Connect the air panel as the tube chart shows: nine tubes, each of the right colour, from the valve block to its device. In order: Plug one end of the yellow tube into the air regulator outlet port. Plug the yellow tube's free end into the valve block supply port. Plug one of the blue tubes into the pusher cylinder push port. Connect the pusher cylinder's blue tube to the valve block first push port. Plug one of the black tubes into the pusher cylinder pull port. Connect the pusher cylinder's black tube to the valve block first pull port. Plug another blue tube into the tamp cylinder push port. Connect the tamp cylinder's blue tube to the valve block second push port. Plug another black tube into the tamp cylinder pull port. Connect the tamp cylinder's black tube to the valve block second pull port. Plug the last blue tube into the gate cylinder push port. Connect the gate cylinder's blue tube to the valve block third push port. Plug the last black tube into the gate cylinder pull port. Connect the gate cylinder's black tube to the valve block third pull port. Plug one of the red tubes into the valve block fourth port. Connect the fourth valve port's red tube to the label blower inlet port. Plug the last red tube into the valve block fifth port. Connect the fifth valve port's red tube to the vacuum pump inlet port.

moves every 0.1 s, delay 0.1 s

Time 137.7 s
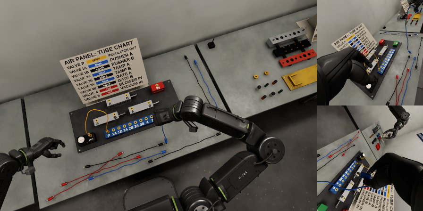C570 R499708310488594532406500466004t512527604i513549606m506538554r492535548l482534544e590683276 L397713280541591489474500403014t512479605i513442605m505463562r492466555l482467550e353696194

hold
hold
hold
hold
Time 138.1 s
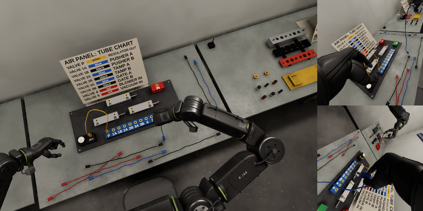C570 R499708310488594532406500466004t512527604i513549606m506538554r492535548l482534544e590683276 L397713280541591489474500403014t512479605i513442605m505463562r492466555l482467550e353696194

hold
hold
hold
hold
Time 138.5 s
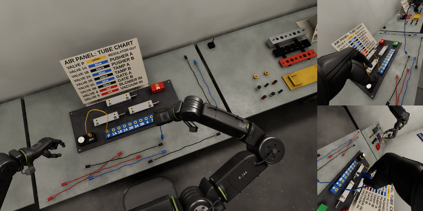C570 R499708310488594532406500466004t512527604i513549606m506538554r492535548l482534544e590683276 L397713280541591489474500403014t512479605i513442605m505463562r492466555l482467550e353696194

hold
hold
hold
hold
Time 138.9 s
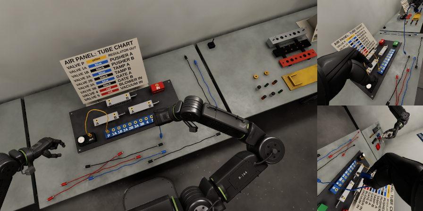C570 R499708310488594532406500466004t512527604i513549606m506538554r492535548l482534544e590683276 L397713280541591489474500403014t512479605i513442605m505463562r492466555l482467550e353696194

hold
hold
hold
hold
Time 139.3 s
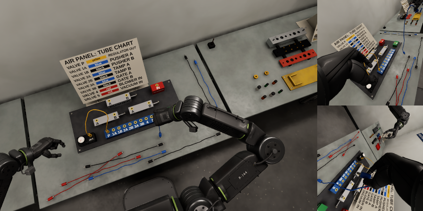C570 R499708310488594532406500466004t512527604i513549606m506538554r492535548l482534544e590683276 L397713280541591489474500403014t512479605i513442605m505463562r492466555l482467550e353696194

hold
hold
hold
hold
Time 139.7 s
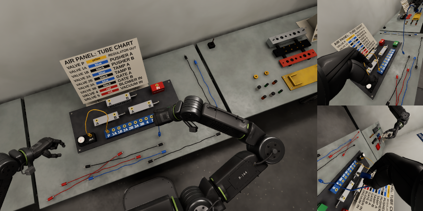C570 R499708310488594532406500466004t512527604i513549606m506538554r492535548l482534544e590683276 L397713280541591489474500403014t512479605i513442605m505463562r492466555l482467550e353696194

hold
hold
hold
hold
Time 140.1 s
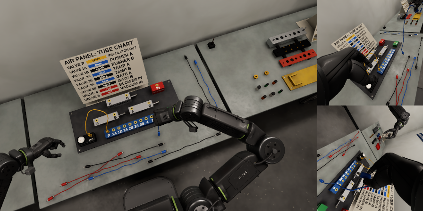C570 R499708310488594532406500466004t512527604i513549606m506538554r492535548l482534544e590683276 L397713280541591489474500403014t512479605i513442605m505463562r492466555l482467550e353696194

hold
Rt500507498
hold
hold
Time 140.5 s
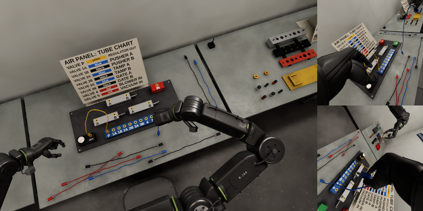C570 R499708310488594532406500466004t512527604i513549606m506538554r492535548l482534544e590683276 L397713280541591489474500403014t512479605i513442605m505463562r492466555l482467550e353696194

hold
hold
hold
hold
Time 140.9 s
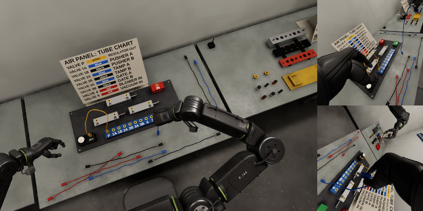C570 R499708310488594532406500466004t512527604i513549606m506538554r492535548l482534544e590683276 L397713280541591489474500403014t512479605i513442605m505463562r492466555l482467550e353696194

hold
hold
hold
hold
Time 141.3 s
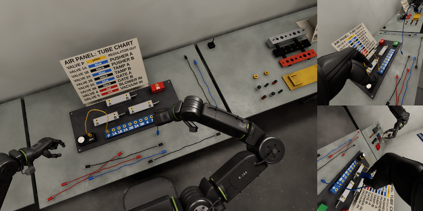C570 R499708310488594532406500466004t512527604i513549606m506538554r492535548l482534544e590683276 L397713280541591489474500403014t512479605i513442605m505463562r492466555l482467550e353696194

hold
hold
hold
hold
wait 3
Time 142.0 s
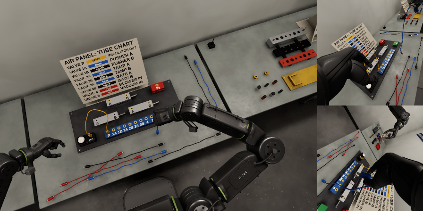C570 R499708310488594532406500466004t512527604i513549606m506538554r492535548l482534544e590683276 L397713280541591489474500403014t512479605i513442605m505463562r492466555l482467550e353696194

hold
R499510501
R496522504
R491535506
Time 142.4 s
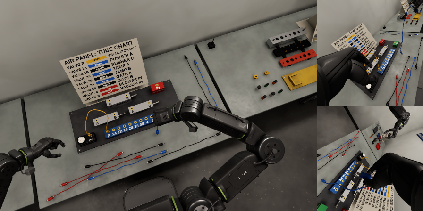C570 R498711311489594532406500466004t512527604i513549606m506538554r492535548l482534544e590684276 L397713280541591489474500403014t512479605i513442605m505463562r492466555l482467550e353696194

R487541506
R483544504501499501500t501509498i502490497e490505512
R479545501502498501500t501510497i502489496e489504514
R476544497503497501500t501512496i502488495m499500499r499501499l500501499e485503517
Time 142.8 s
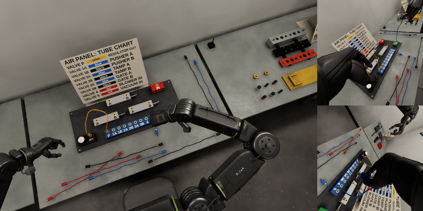C570 R493725313488594532406500465004t512527604i514549606m506538554r492535548l482534544e587686280 L397713280541591489474500403014t512479605i513442605m505463562r492466555l482467550e353696194

R473542494503497502500t501513496i502486495e482503519
R471541492503497502500t501515495i502486494
R469540491503497502500t502515495i503485494m500500499r500500499
R468539492504496502500
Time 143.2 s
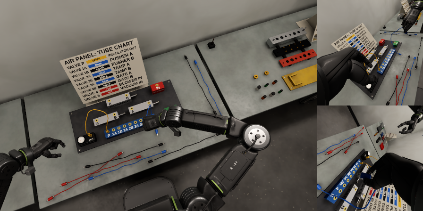C570 R484739312486593535407500462004t511527604i513548605m505538553r491536547l482535543e581687287 L397713280541591489474500403014t512479605i513442605m505463562r492466555l482467550e353697194

R467538494504497502500
R466537499505499503500
R465535505507501503500
R464531512510505504500
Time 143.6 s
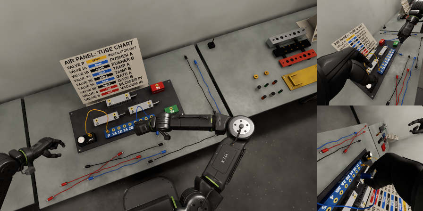C570 R472752312483590539408500460003t511527604i516548605m505538553r491536547l482535543e570691295 L397713280541591489474500403014t512479605i513442605m505463562r492466555l482467550e353697194

R463528517513508505500
R463523522515511507500t504515496
R463520526516512507500
R464518529516512506500
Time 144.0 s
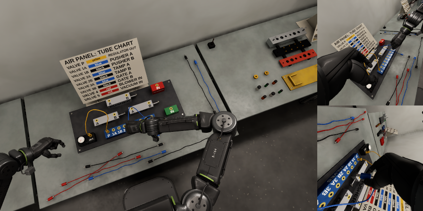C570 R460761319484583554405501470003t511527604i516549605m505538553r491536547l482535543e560702301 L397713280541591489474500403014t512479605i513442605m505463562r492466555l482467550e353697194

R464517531516512505500
R465514533513510504500t505515495
R466512534510507503500
R467509536506504502500
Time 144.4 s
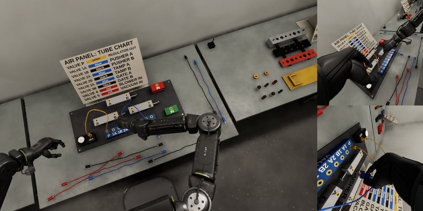C570 R449766329487574566402501480003t512527605i516549605m505538553r491536547l482535543e551711302 L397713280541591489474500403014t512479605i513442605m505463562r492466555l482467550e353697194

R467507538
R468504539
R468503540e455492506
R469502540e454489504
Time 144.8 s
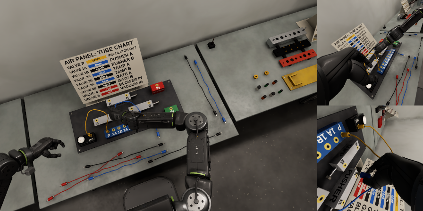C570 R437769344488572569402501482003t514527605i516549605m505538553r491536547l482535543e535713305 L397713280541591489474500403014t512479605i513442605m505463562r492466555l482467550e353697194

R469502540e450487502
R470505539
R471509537
R476515531
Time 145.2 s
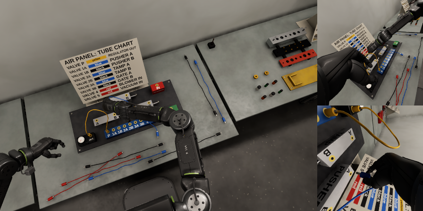C570 R428771356488572569402501482003t514527605i516549605m505538553r491536547l482535543e522710305 L397713280541591489474500403014t512479605i513442605m505463562r492466555l482467550e353696194

R482521522
R489521515501501501500e446493485
R495520509e454496484
R499512506e468498487
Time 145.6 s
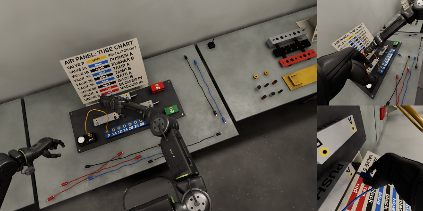C570 R422780364488572569402500482003t514527605i516549605m505538553r491536547l482535543e500708301 L397714280541591489474500403014t512479605i513442605m505463562r492466555l482467550e353696194

R501506502e483502492
Rt502513495i500488495e493502496
Rt501509497i499492497
Rt501507498i499493498m500500501
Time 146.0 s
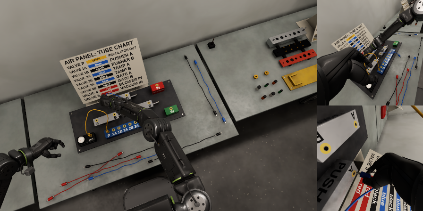C570 R421781365488571569401500483004t514527604i514549605m505538553r491536547l482535543e496708299 L397713280541591489474500403014t512479605i513442605m505463562r492466555l482467550e353696194

Ri500493498r500500501l500500501
Rm500500502
R502499497l500499501
R500503492501499500500
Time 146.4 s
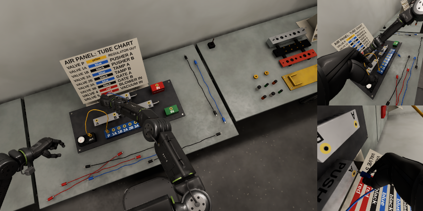C570 R421781365488571569401500483004t515527604i513550606m505538554r491536548l482535544e496708299 L397713280541591489474500403014t512479605i513442605m505463562r492466555l482467550e353696194

R500501494505499500500
R502500496508500499500t499507498
R505496502511501499500t499508498i501491497
R506497502513501499500t499510497i502489496m500500499
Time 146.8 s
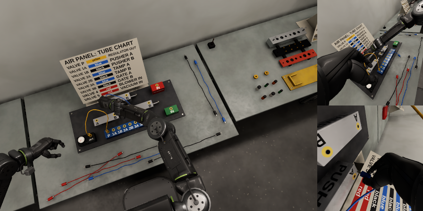C570 R421782364488567574402503482004t514527604i513550606m505538554r491536548l481534544e504717299 L397713280541591489474500403014t512479605i513442605m505463562r492466555l482467550e353696194

R504499501515500499500t500511497i502488496r500500499l501501499
R503501499516500499500t500513496i502486495
R502500499515500499500t501514495i503485494m500500499l500501499
R502500499t501515495
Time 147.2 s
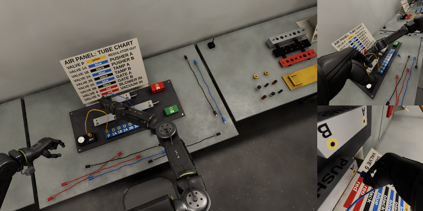C570 R421782364490554584402507483003t513527604i513549606m505538553r492536547l482535543e508728296 L397713280541591489474500403014t512479605i513442605m505463562r492466555l482467550e353696194

hold
Rt500513496i501486495
Rt500508498i500491497
R501499499501500500500t500506498i500493497
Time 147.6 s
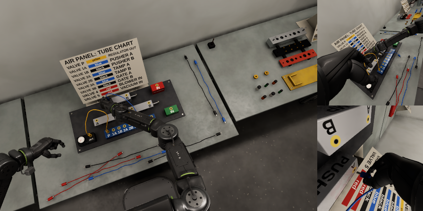C570 R422782364490550586402508484003t513528604i514549606m505538553r492536547l481535543e508730295 L397713280541591489474500403014t512479605i513442605m505463562r492466555l482467550e353696194

Rm500500501r500500501l501499501
hold
Rt500507498i501493498
R502499499500500501500
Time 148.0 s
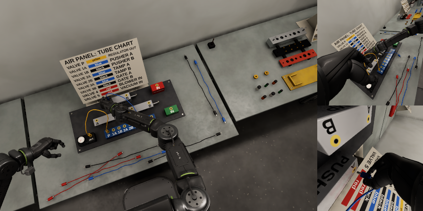C570 R421782365490550586402508484004t513527604i513549605m505538554r492536548l482534544e508730295 L397713280541591489474500403014t512479605i513442605m505463562r492466555l482467550e353696194

R502501499500500504500
R502502499500500508500
R502504500500500508500
R502506499
